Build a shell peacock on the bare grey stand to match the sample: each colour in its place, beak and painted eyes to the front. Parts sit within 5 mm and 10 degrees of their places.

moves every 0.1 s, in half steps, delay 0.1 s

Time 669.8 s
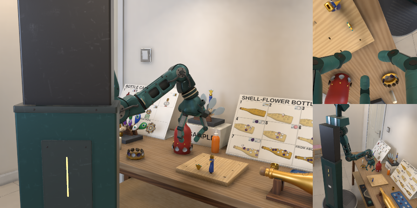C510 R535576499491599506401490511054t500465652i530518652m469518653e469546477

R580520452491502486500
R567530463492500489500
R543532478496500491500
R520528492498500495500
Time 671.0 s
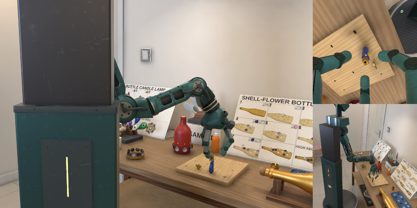C510 R553587488500600500401500512054t500465652i530518652m469518653e473545476

R500558500
R500550500
R500534500
R500516500
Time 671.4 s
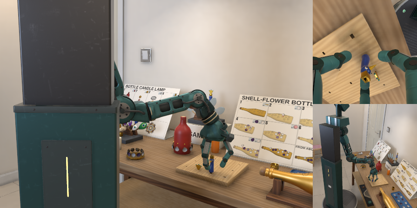C510 R553598488500600500401500512054t500465652i530518652m469518653e472545475

hold
R497500501
Rt500502500i498499500m503498500
R500500500t500504500i496498500m505497500
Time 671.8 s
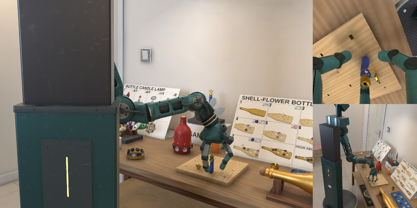C510 R553598488500600500401500512053t500465652i530517652m470517653e471545475

Rt500504500i496498500
Rt500504500i496498500m505497500
Rt500504500i496498500m505497500
Rt500504500i496498500m505497500
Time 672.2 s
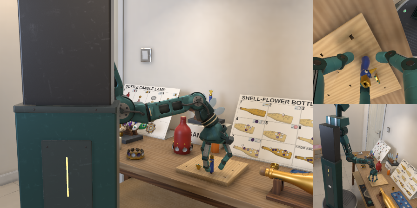C510 R553598488500600500401500512041t500471652i525515652m476514653e471545475

Rt500504500i496498500m505497500
Rt500504500i496498500m505497500
Rt500504500i496498500m505497500
Rt500504500i496498500m505497500
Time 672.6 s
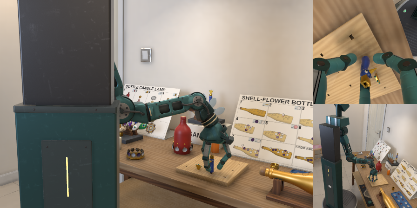C510 R553598488500600500401500512030t500476652i521512652m482510653e471545475

Rt500504500i496498500m505497500
Rt500504500i496498500m505497500
Rt500504500i496498500m505497500
Rt500504500i496497500m505497499
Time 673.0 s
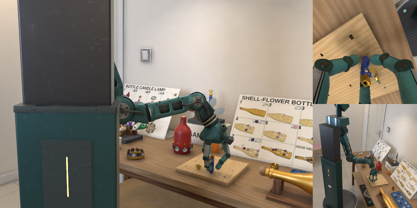C510 R553598488500600500401500512018t500481652i516509652m488507653e471545475

Rt500504500i496497500m505497499
Rt500504501i499500500m501499500
Rt500504500
Rt500501500i497498499m503498499
